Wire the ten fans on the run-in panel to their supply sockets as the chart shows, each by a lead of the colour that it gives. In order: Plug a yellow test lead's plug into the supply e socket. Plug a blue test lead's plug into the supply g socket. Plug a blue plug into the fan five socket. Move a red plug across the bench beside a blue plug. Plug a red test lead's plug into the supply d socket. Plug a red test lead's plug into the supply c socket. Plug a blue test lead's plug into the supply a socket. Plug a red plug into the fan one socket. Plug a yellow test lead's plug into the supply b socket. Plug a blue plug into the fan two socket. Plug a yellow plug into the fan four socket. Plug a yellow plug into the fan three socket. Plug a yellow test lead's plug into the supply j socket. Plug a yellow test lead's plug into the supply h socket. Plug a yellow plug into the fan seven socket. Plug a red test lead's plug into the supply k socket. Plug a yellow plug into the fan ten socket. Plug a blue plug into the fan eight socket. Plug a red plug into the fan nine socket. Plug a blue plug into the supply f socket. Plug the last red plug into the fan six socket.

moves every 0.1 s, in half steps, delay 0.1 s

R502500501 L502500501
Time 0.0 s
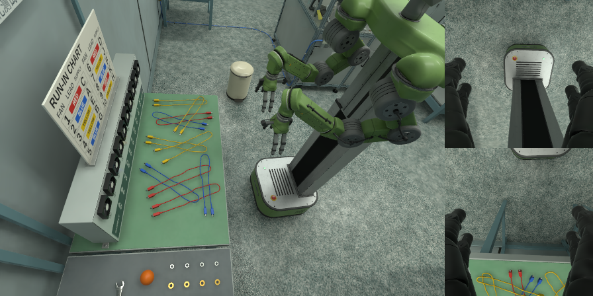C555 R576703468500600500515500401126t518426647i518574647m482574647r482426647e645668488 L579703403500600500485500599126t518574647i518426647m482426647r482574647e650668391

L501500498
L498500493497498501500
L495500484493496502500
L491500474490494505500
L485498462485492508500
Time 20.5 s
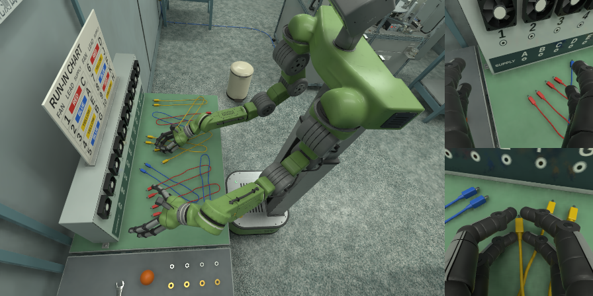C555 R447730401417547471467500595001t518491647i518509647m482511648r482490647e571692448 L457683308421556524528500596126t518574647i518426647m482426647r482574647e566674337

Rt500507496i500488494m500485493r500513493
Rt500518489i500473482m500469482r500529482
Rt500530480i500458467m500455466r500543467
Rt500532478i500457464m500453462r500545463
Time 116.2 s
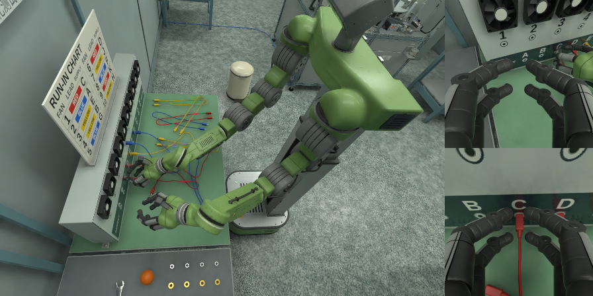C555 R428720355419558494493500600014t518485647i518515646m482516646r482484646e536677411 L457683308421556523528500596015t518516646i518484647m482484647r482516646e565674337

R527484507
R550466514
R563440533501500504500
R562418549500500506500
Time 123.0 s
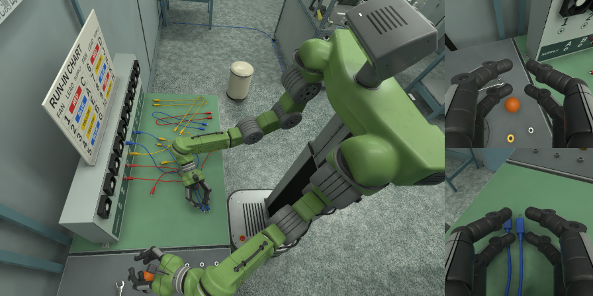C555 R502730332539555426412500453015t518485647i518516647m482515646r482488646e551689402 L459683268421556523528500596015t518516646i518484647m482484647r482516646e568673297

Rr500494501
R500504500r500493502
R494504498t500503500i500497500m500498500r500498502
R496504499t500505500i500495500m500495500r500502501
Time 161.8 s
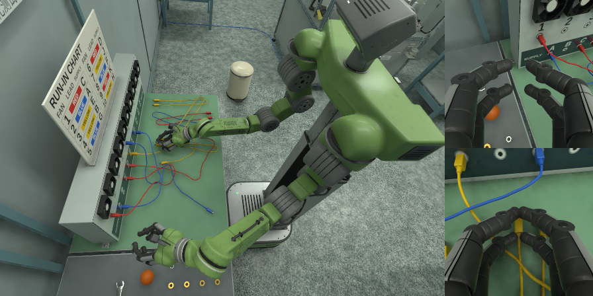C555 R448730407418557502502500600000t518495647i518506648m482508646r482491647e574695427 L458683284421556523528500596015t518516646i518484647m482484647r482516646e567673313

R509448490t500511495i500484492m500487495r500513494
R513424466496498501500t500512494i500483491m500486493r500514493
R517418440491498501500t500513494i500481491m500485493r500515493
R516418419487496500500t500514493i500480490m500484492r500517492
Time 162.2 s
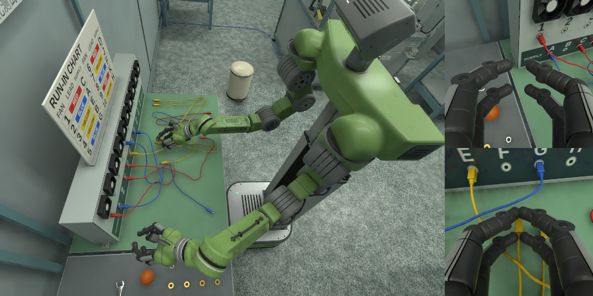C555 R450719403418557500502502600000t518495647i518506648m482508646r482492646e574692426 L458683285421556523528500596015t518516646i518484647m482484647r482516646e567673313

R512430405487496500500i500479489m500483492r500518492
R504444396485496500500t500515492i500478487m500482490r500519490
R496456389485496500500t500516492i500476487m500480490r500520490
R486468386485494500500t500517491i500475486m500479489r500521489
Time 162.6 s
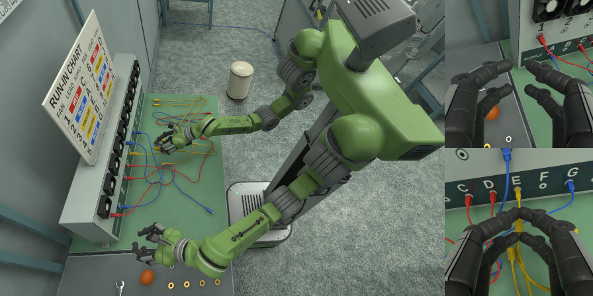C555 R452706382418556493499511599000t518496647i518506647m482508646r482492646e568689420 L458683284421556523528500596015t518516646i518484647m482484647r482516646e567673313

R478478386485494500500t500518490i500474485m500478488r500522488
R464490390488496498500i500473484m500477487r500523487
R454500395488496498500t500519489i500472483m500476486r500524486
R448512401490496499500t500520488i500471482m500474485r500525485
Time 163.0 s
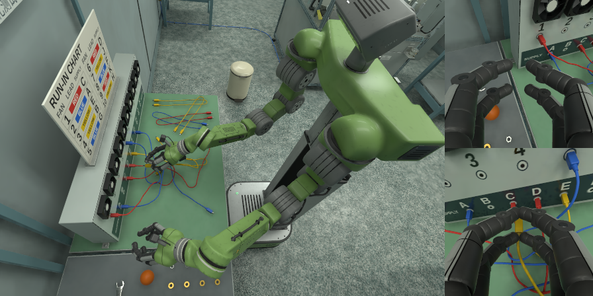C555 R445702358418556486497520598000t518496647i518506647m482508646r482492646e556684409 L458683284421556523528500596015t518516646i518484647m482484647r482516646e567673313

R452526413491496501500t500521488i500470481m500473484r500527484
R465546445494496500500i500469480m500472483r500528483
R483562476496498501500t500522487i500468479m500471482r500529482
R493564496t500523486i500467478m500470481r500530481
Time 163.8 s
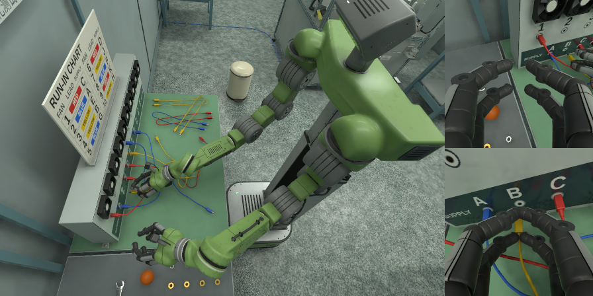C555 R435719341419555481495525597000t518496647i518506647m482508646r482492646e547685401 L458683284421556523528500596015t518516646i518484647m482484647r482516646e567673313

Rt500526483i500462472m500465476r500535476
Rt500527482i500461471m500464475r500536475
Ri500460470m500463474r500537474
Rt500528481i500459469m500463473r500538473
R501498504t500529480i500458468m500462472r500538472
Rt500530480i500458467m500461471r500539471
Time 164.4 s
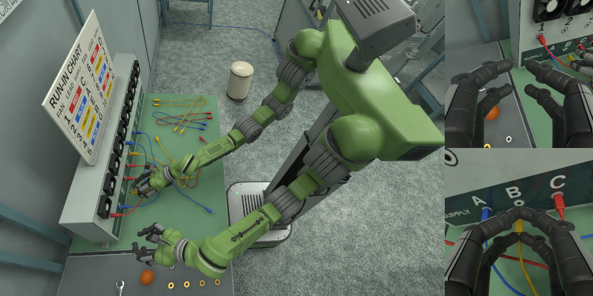C555 R435719341419555481495525597000t518497646i518506647m482508646r482492646e547685401 L458683284421556523528500596015t518516646i518484647m482484647r482516646e567673313

Rt500530479i500457466m500460470r500540470
Rt500531478i500456464m500459468r500541468
Rt500531477i500455463m500458467r500542467
R496500501499500502500t500532477i500455462m500458466r500542466
R483500501498500506500t500533476i500454461m500457465r500543465
R479500502499500508500i500454460
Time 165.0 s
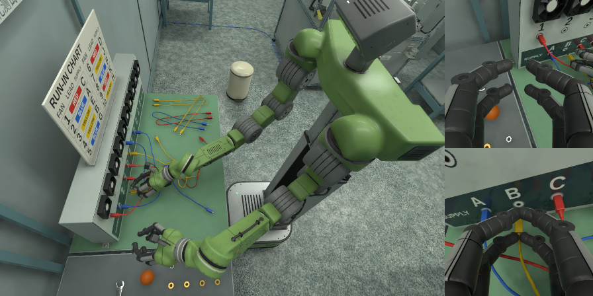C555 R434720341418554481495526596000t518497646i518506647m482508646r482492646e547685401 L458683284421556523528500596015t518516646i518484647m482484647r482516646e567673313

R484500503
R489498503
R491498501
R489496501
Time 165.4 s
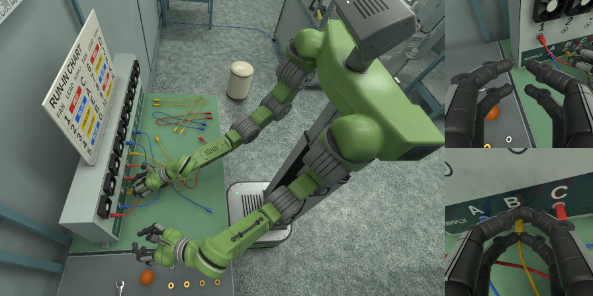C555 R430720341417552481494525597000t518497646i518506647m482508646r482492646e545685400 L458683284421556523528500596015t518516646i518484647m482484647r482516646e567673313

R485498501
R479498502
R472498502
R472498502
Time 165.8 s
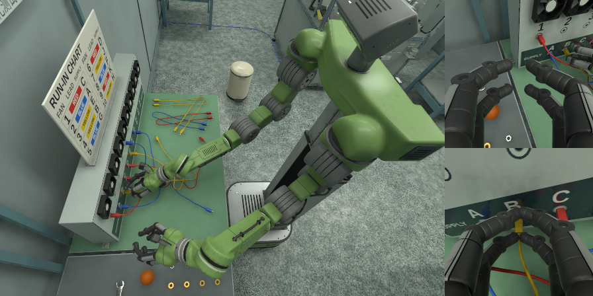C555 R428720341417552481494525597000t518497646i518506647m482508646r482492646e542683398 L459683284420556523528500596015t518516646i518484647m482484647r482516646e567673313

hold
R487500502
R497500501
R503500503
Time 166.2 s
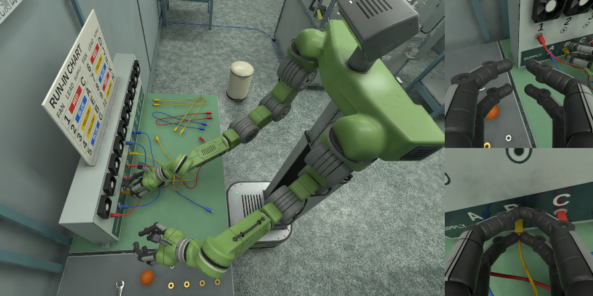C555 R428719341417553481494525597000t518497646i518506647m482508646r482492646e541682398 L459683284420556523528500596015t518516646i518484647m482484647r482516646e567673313

R506500502
R506500502
hold
hold
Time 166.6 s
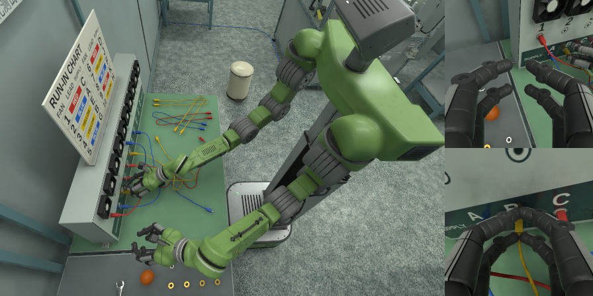C555 R428719341417552481494526597000t518497646i518506647m482508646r482492646e543683399 L458683284421556523528500596015t518516646i518484647m482484647r482516646e567673313

hold
hold
Rt500529479i500457465m500460469r500540469
Rt500514490i500475483m500476485r500524485
Rt500495499i500500497m500499498r500501498
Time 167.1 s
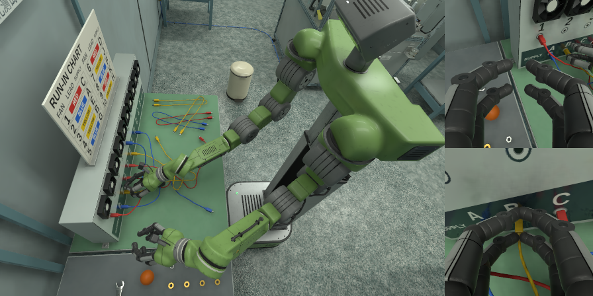C555 R428720341417552481494525597000t518496646i518506647m482508646r482492646e543684399 L458683284421556523528500596015t518516646i518484647m482484647r482516646e567673313

Rt500488501i500510500m500508501r500492501
Rt500490501m500509501r500491501
Ri500508501m500509501r500491501
Rm500504500r500496500
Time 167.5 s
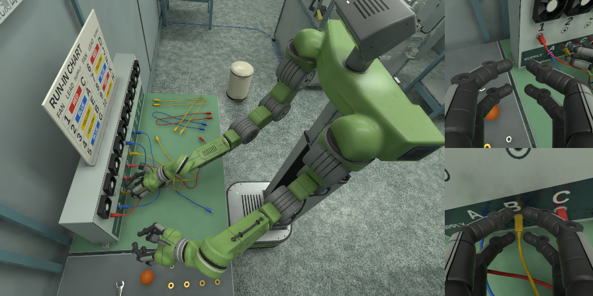C555 R429720341417552481494525597011t518486647i518513647m482514647r482486647e543684399 L458683284421556523528500596015t518516646i518484647m482484647r482516646e567673313

Rm500501500r500499500
R515490505m500499500r500501500
R539476508502500501500
R557452520513500500500m500499500
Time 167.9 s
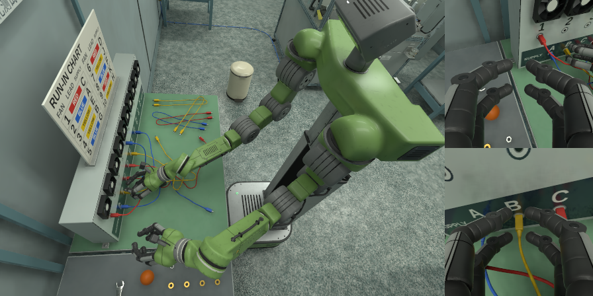C555 R431719341417552481494525597014t518485647i518515646m482516647r482484647e544684400 L458683284421556523528499596015t518516646i518484647m482484647r482516646e567673313

R564426537527500500500
R559416544534500500500
R548428541531500502500
R529452526523502501500
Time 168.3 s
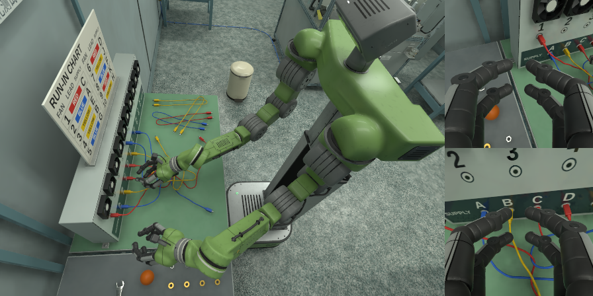C555 R444703349416554491493505600014t518485647i518515646m482516647r482484647e554684404 L458683284421556523528500596015t518516646i518484647m482484647r482516646e567673313

R512476514513502500500
R503492505
hold
hold
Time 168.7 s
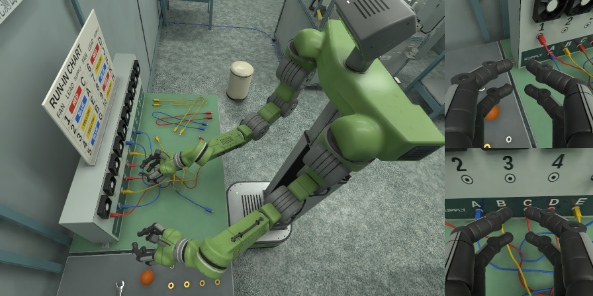C555 R445700351416555495494500600014t518485647i518515646m482516647r482484647e555683404 L458683284421556523528499596015t518516646i518484647m482484647r482516646e567673313

R514504496509488490500
R525508489521476480500
R535514482529462469500
R543518478531452462500
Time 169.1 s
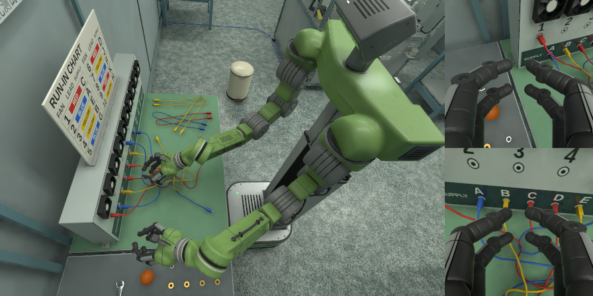C555 R450703348425566490477489597014t518485647i518515646m482516647r482484647e554680403 L458683284421556523528500596015t518516646i518484647m482484647r482516646e567673313

R547520477529446461500
R547520477527440462500
R549522478522438463500
R551522479517434466500
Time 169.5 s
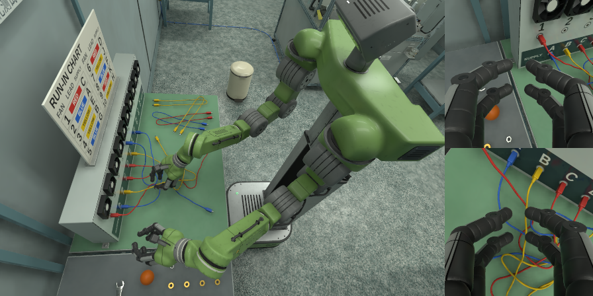C555 R460708343452585480436482575015t518485647i518515646m482516647r482484647e549674402 L458683284421556523528500596015t518516646i518484647m482484647r482516646e567673313

R553522479512432468500
R554520482505432470500
R554520482499430470500
R555522484495430471500
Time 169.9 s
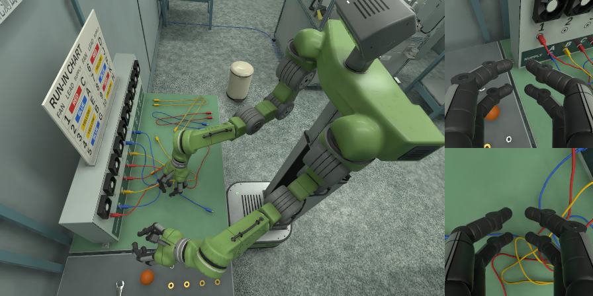C555 R471713338480593470409493540015t518485647i518515646m482516647r482484646e546670401 L458683284421556523528500596015t518516646i518484647m482484647r482516646e567673313

R555520484489430475500
R555518486482430477500
R555518486478432478500
R554518488471432478500
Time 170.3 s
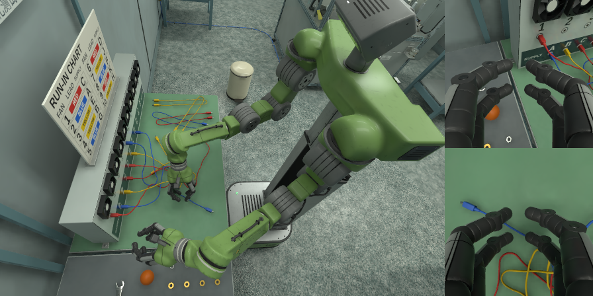C555 R485718334518590460402512484015t518485647i518515647m482516647r482484646e539667401 L458683284421556523528500596015t518516646i518484647m482484647r482516646e567673313

R554520490466434481500
R553520492462438481500
R552520494457444484500
R551518493452448485500
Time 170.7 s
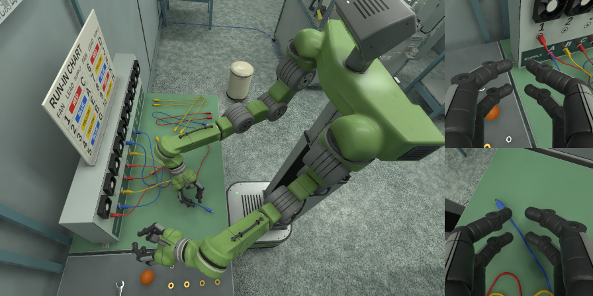C555 R496722331549574453422512439015t518485647i518515646m482516647r482484646e533668400 L458683284421556523528500596015t518516646i518484647m482484647r482516646e567673313

R541516496458458487500
R530510499467470492500
R517506499482484496500
hold
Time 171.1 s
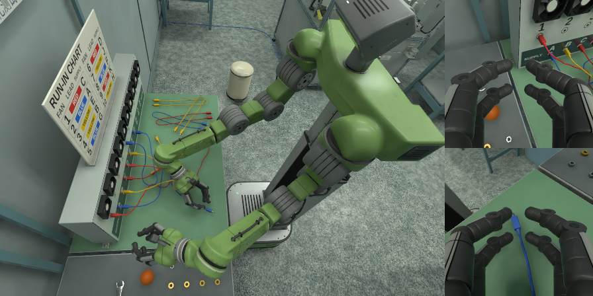C555 R503724330564558450439500421015t518485647i518515646m482516647r482484646e529669398 L458683284421556523528500596015t518516646i518484647m482484647r482516646e567673313

R503498503498500499500
hold
hold
R509512497502498501500
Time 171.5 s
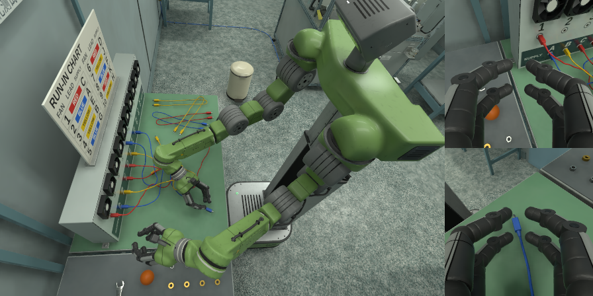C555 R503724330565558450439500421015t518485647i518515646m482516647r482484646e528669399 L458683284421556523528500596015t518516646i518484647m482484647r482516646e567673313

R518526491502494501500
R520532490502492501500
R518530491501494503500
R513518494e506524496 Le498498499
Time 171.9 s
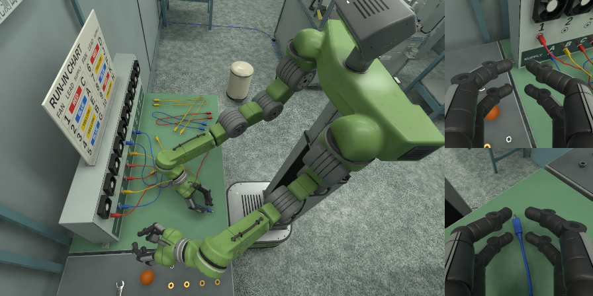C555 R506729328567558453442501418015t518485647i518515646m482516647r482484646e528670396 L458683284421556523528500596015t518516646i518484647m482484647r482516646e567673313

Re504520499
R505502504500500500500
Rt500505500i500495500m500496500r500504500
hold
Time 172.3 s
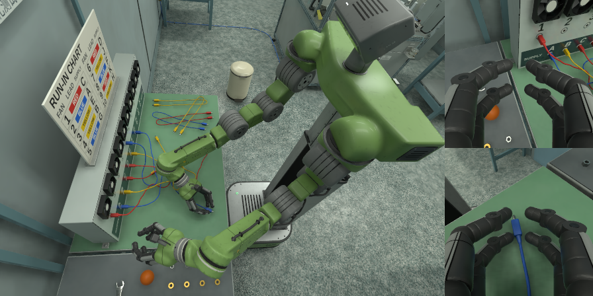C555 R507730328566559454443500418013t518486647i518515647m482515646r482485646e529673396 L458683284421556523528500596015t518516646i518484647m482484647r482516646e567672313

Rt500505500i500495500r500504500
Rt500505500i500495500m500495500r500505500
Rt500505500i500495500
Rt500505500i500495500m500501500r500499500
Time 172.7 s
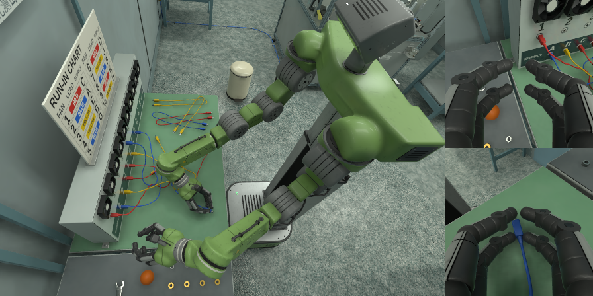C555 R507730327566559454443500418000t518493647i518508647m482512647r482488647e529673396 L458683284421556523528500596015t518516646i518484647m482484647r482516646e567672313

Rt500503499i500495498m500494498r500506498
Rt500512493i500481489m500479490r500521490
Rt500516490i500475485m500473486r500527486
Rt500510494i500485492m500483492r500517492
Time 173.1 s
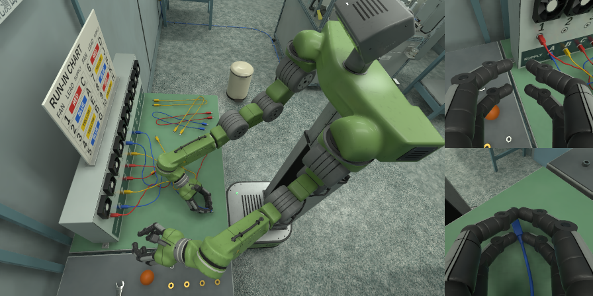C555 R507730327566559454443500418000t518495646i518506646m482510646r482490646e529673396 L458683284421556523528500596015t518516646i518484647m482484647r482516646e567672313

Rt500520488i500472482m500469482r500531482
Rt500530479i500459467m500456467r500544467
Rt500531478i500458465m500455465r500544465
Ri500458466m500456466r500544466
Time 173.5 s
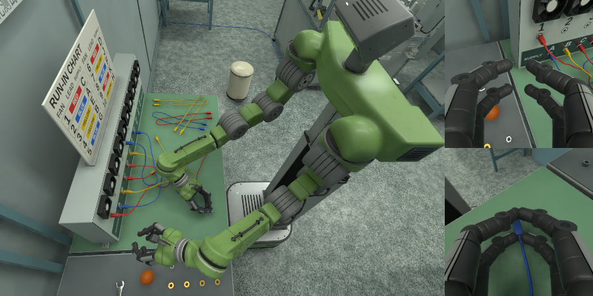C555 R507730328566559454443500418000t518496645i518505645m482507645r482494645e529673396 L458683284421556523528500596015t518516646i518484647m482484647r482516646e567672313

hold
R503500505
R498476506504502499500
R490452505510508501500
